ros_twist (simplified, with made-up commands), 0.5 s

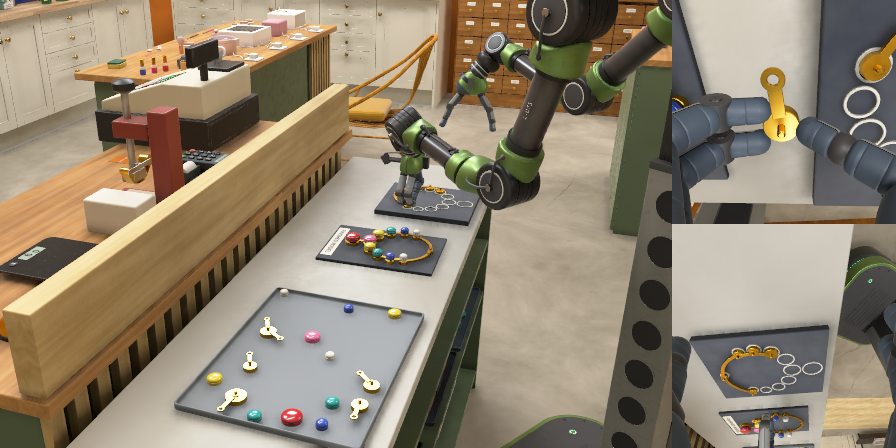R 700 -230 992, -14 22 -97, -84 -54 0, 126, tips 0 -75 146, 12 74 147, -12 74 147. L 557 133 878, -2 4 -100, 42 -91 -4, 15, tips 0 16 130, 12 -16 131, -12 -15 131. Base. Camera -711 1380 1608, 72 -57 -41, -62 -79 0

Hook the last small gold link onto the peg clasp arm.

right_twist: {linear: {x: 0.000, y: -0.001, z: 0.000}, angular: {x: 0.00, y: 0.00, z: 0.00}}
right_gripper: {position: 0.126}
right_thumb: {thumb_x: 0.000, thumb_y: 0.000, thumb_z: 0.000}
right_index: {index_x: 0.000, index_y: 0.000, index_z: 0.000}
right_middle: {middle_x: 0.000, middle_y: 0.000, middle_z: 0.000}
left_twist: {linear: {x: 0.041, y: -0.091, z: -0.031}, angular: {x: 0.01, y: 0.00, z: -0.36}}
left_gripper: {position: 0.000}
left_thumb: {thumb_x: 0.000, thumb_y: 0.000, thumb_z: 0.000}
left_index: {index_x: 0.000, index_y: 0.000, index_z: 0.000}
left_middle: {middle_x: 0.000, middle_y: 0.000, middle_z: 0.000}
cmd_vel: {linear: {x: 0.000, y: 0.000}, angular: {z: 0.000}}
